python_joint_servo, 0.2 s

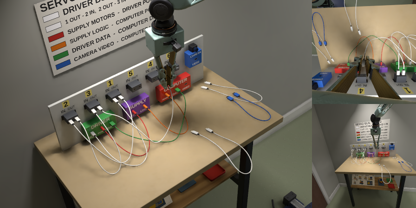R joints 49 31 88 -3 60 52, 553 -627 206, -2 -6 -100, 99 -17 -1, 12. Torso joints 61. Base. Camera 1314 474 1198, -41 -65 -64, -81 59 -8
arm.servo_j([0.855, 0.533, 1.529, -0.057, 1.047, 0.911])
arm.gripper.move(0.012)
torso.move(0.061)
base.move(0.000, 0.000, 0.000)

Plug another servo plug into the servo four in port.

arm.servo_j([0.870, 0.540, 1.519, -0.054, 1.029, 0.767])
arm.gripper.move(0.007)
